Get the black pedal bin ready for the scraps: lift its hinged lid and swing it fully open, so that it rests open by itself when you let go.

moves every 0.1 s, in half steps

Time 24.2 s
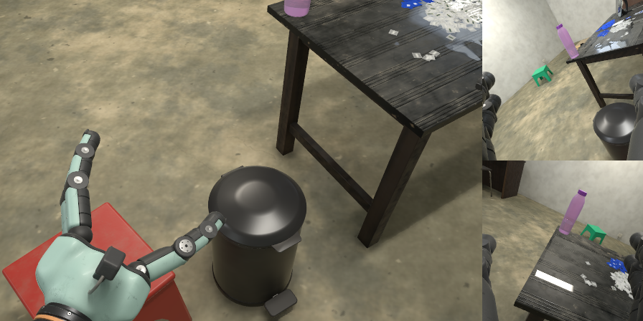C550 R619609402439512579572467561152t500408677i515590678m485590678e660516321 L471611330531507595585543469152t500592677i515409678m485409678e457523235

hold
L505510503498500498500t500496500i500504500m500504500
L513524507497498497500t500493500i500508500m500508500
L524544514493496494500t500490500i500510500m500510500
L533562518490496492500t500490500i500510500m500510500
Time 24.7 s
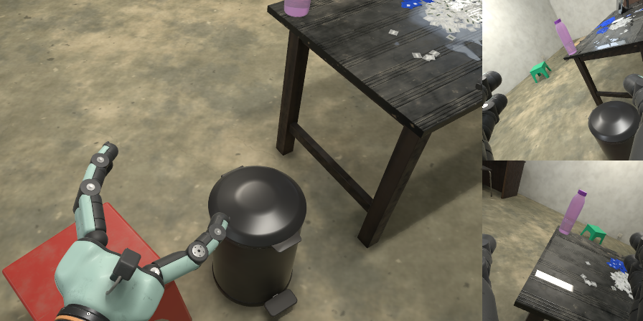C550 R619609402440512579572467561152t500408677i515590678m485590678e660516321 L474618332530510595587539469141t500583677i515419678m485419678e454526238

L540578521486494489500t500491500i500510500m500510500
L547588521485492486500t500493500i500510500m500510500
L551594520483492486500t500494500i500510500m500510500
L551594520483494486500t500494500i500511500m500511500
L551592520482494488500t500493500i500511500m500511500
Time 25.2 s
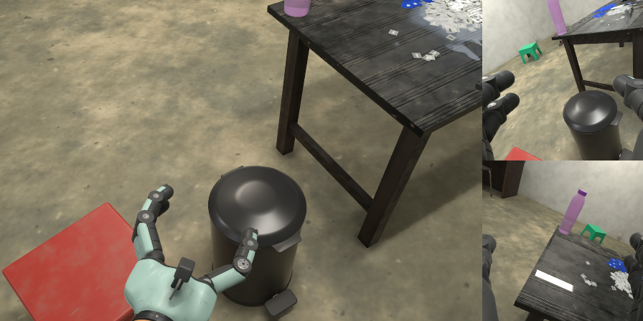C550 R619609402440512579572467561152t500408677i515590678m485590678e660516321 L487643338526519595593523470114t500571677i515435678m485435678e447542257

L551592518482492488500t500493500i500511500m500511500
L551594518483492486500t500492500i500511500m500511500
L554594516483492486500t500492500i500511500m500511500
L554592516482494488500t500491500i500512500m500512500
L554592516482494488500t500491500i500512500m500512500
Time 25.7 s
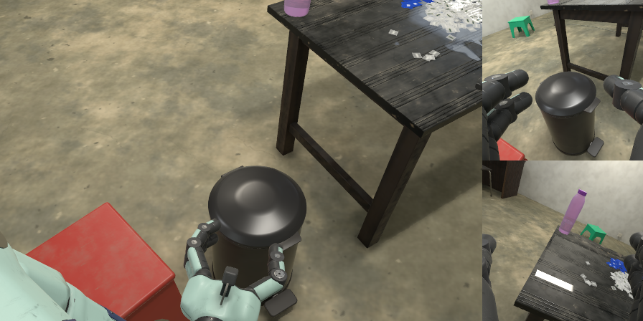C550 R619609402440512579572467561152t500408677i515590678m485590678e660516321 L501668342523531592596507474085t500559677i515452678m485452678e447564277

L551592518483492486500t500491500i500512500m500512500e519582562
L553592518483492486500t500491500i500511500m500511500e522582556
L553592518482492488500t500491500i500511500m500511500
L553592520482494488500t500490500i500512500m500512500
L552590522483494486500t500490500i500512500m500512500
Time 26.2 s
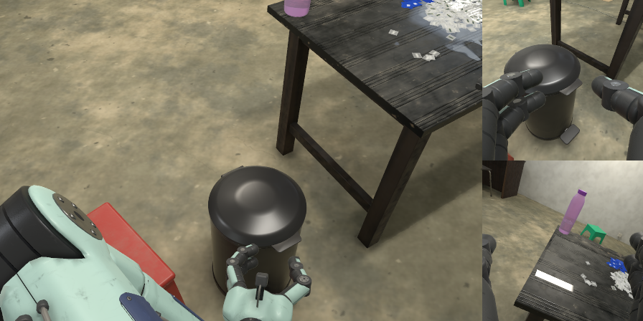C550 R619609402440512579572467561152t500408677i515590678m485590678e660516321 L516694348522542588598491480053t500545677i515469678m485469678e454587293

L550590522483492486500t500489500i500512500m500512500e540570542
L552590524483492486500t500489500i500506500m500506500e536570533
L551590528482494488500t500488500i500506500m500506500e540568530
L547586529484494488500t500488500i500504500m500504500
L543576528484494488500t500489500
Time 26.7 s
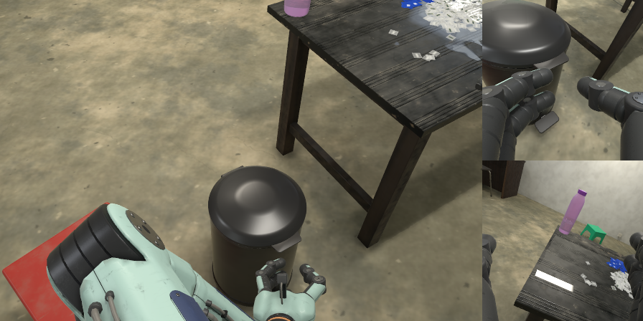C550 R619609402440512579572467561152t500408677i515590678m485590678e660516321 L529718355522551583597476489025t500527677i515480678m485480678e465607302

L537564525486496491500t500494499
L530554523488496491500t500498499i500501499m500501499e526538510
L520542519491496494500t500496499i500504499m500504499e516532504
L515530514493498496500t500497500i500501500m500501500
L509516506
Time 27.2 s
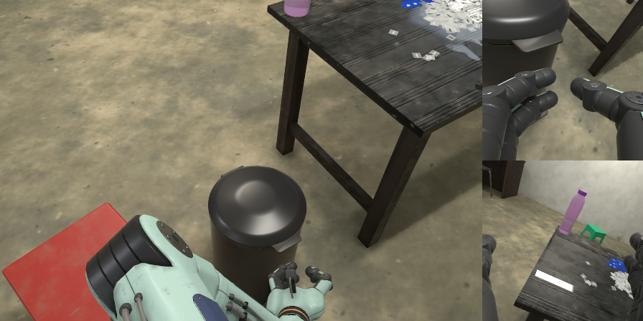C550 R619609402440512579572467561152t500408677i515590678m485590678e660516321 L536730360523557579595470494015t500520676i515483678m485483678e471616305

L503506503i500498500m500498500
Li500499500m500499500
hold
hold
L499504504500500498500
L499514512
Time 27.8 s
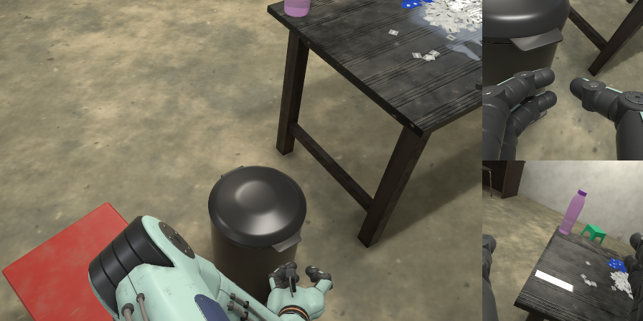C550 R619609402440512579572467561152t500408677i515590678m485590678e660516321 L536732361523557579595469494016t500520677i515482678m485482678e472617305

L497524522
L496532534
L496532538
L495528540
L494518536e506516499
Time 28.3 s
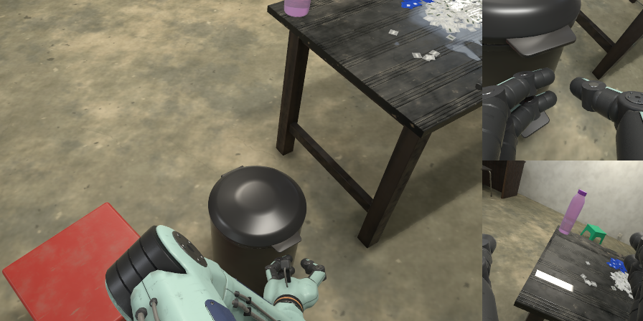C550 R619609402440512579572467561152t500408677i515590678m485590678e660516321 L535739370523556579595469494016t500520677i515482678m485482678e475623306

L495508530
L497492524
L499478514
L499460506
L498442502500498500500e488450506
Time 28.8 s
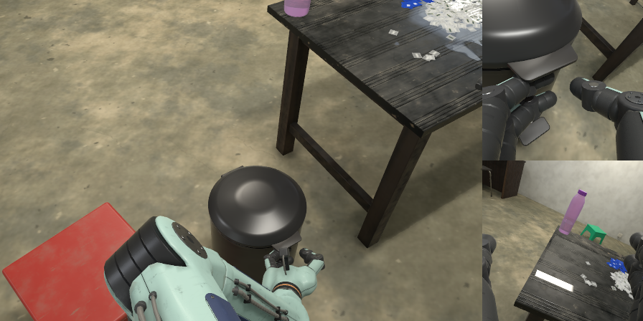C550 R619609402439512579572467561152t500408677i515590678m485590678e660516321 L534734374523556579595469494016t500520677i515481678m485482678e475619307

L494422507e485434505
L491408512502498498500e487420505
L489398522504498499500e485414501
Re502500500 L483394531506498499500e485412495
L477396540506498499500e484414490
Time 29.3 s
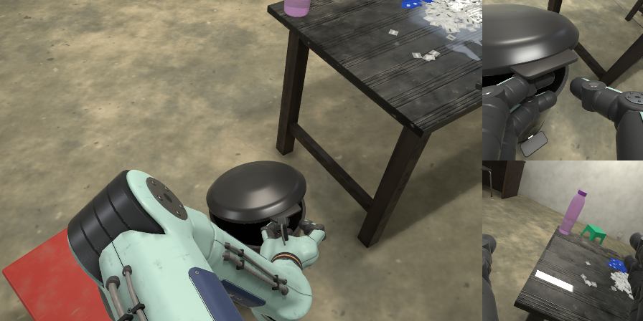C550 R619609402439512579572467561152t500408677i515590678m485590678e660516321 L531708380522554582595468496016t500520677i515481678m485482678e471598307

L473398545504496499500e487416487
L470404551504496499500
L467410556504498499500
L463418563506498499500e491444484
L457424570506498499500e489456483
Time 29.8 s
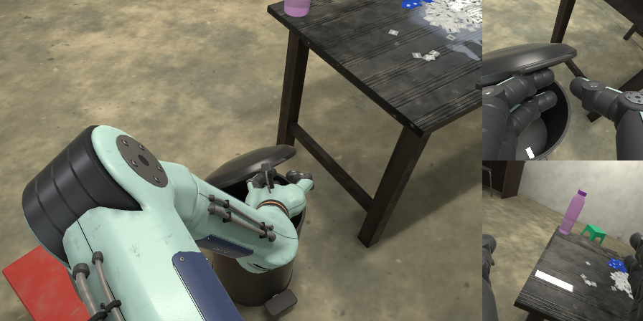C550 R619609402439512579572467561152t500408677i515590678m485590678e660516321 L522684395520550584594467497016t500520677i515481678m485482678e468579303

L454434576504496499500e489470485
L451444579504496499500e503472495
L449454581504498499500e517480506
L450460583504498499500e522488511
L451470579504496499500
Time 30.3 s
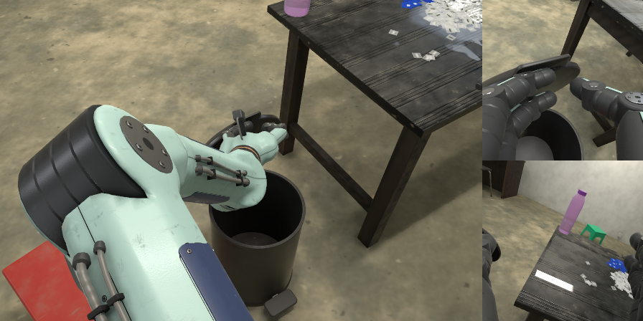C550 R619609402440512579572467561152t500408677i515590678m485590678e660516321 L509671417519546587594466498016t500520677i515482678m485482678e470572302

L455480574504496499500
L459488563504498501500e509526514
L468494552504498501500
L477496540i500499500
L481500529
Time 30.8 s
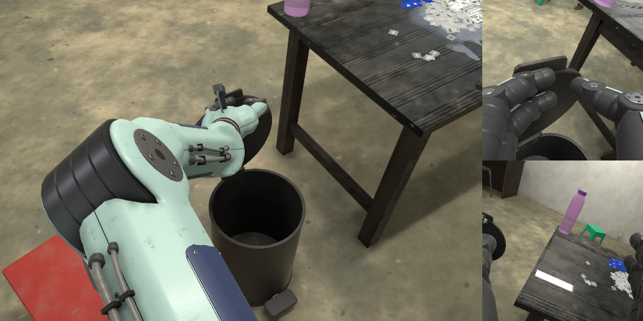C550 R619609402440512579572467561152t500408677i515590678m485590678e660516321 L500668432517544588594466499016t500520677i515482678m485482678e472579305

L488500516
hold
hold
L500498500i500498501
L502494484
L506490464t500502500i500495501m500498500
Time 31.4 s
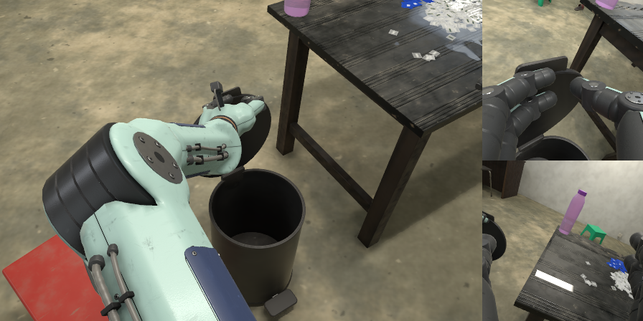C550 R619609402440512579572467561152t500408677i515590678m485590678e660516321 L499668431517544588594466499016t500520677i515482678m485482678e471579305

L512484439t500505500i500494500m500494500
L516478420t500509500i500491500m500491500e486438472
L517476405t500511500i500490500m500489500
L518476402t500511500i500489500m500489500
L520476404t500511500i500489500m500488500e489440465
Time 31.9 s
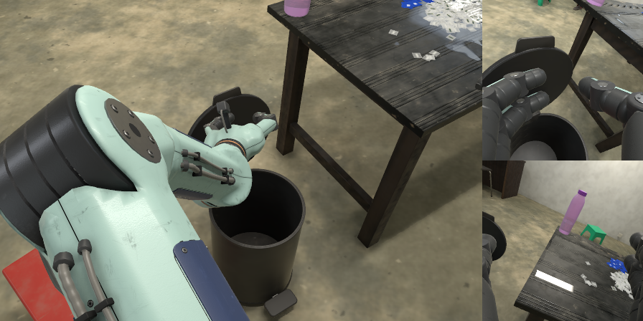C550 R619609402439512579572467561152t500408677i515590678m485590678e660516321 L503662410516544588594466499040t500532677i515470678m485470678e469562298

L518478412t500511500i500489500m500488500e487452466
L513482431t500511500i500488500m500488500
L509488451t500511500i500488500m500488500
L506494475t500512500i500488500m500488500
Lt500512500i500488500m500488500
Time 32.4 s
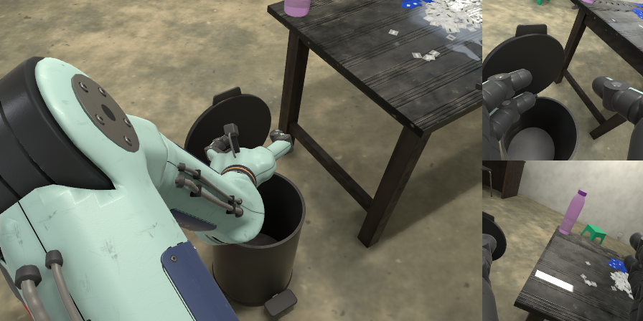C550 R619609402439512579572467561152t500408677i515590678m485590678e660516321 L506658394517544588594466499074t500549677i515453678m485452678e467553292

Lt500512500i500488500m500489500
L500500500t500511500i500488500m500489500
Lt500511500i500489500m500489500
Lt500511500i500489500m500488500
Lt500512500i500489500m500488500
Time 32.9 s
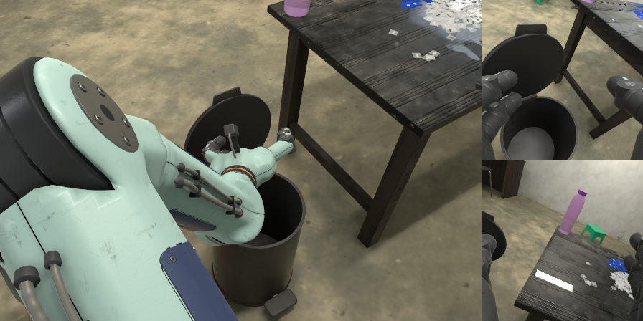C550 R619609402440512579572467561152t500408677i515590678m485590678e660516321 L506658394517544588594466499109t500567677i515435678m485435678e467553292

Lt500511500i500488500m500488500
Lt500511500i500488500m500489500
Lt500510500i500489500m500489500
Lt500510500i500489500m500489500
Lt500511500i500490500m500490500
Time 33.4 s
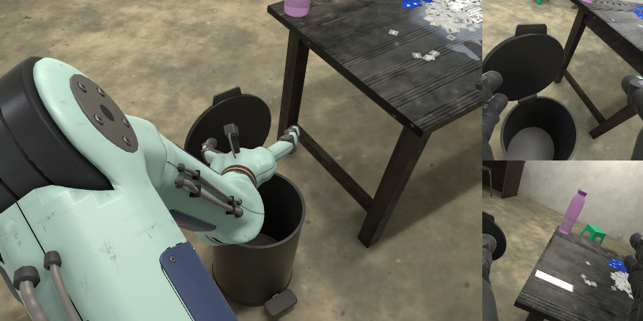C550 R619609402440512579572467561152t500408677i515590678m485590678e660516321 L506658394517544588594466499145t500584677i515416678m485416678e467553292

Lm500493500
hold
hold
hold
hold
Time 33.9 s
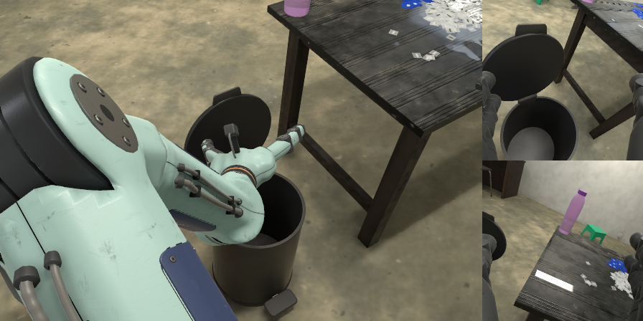C550 R619609402440512579572467561152t500408677i515590678m485590678e660516321 L506658394517544588594466499152t500592677i515410678m485409678e467553292

done
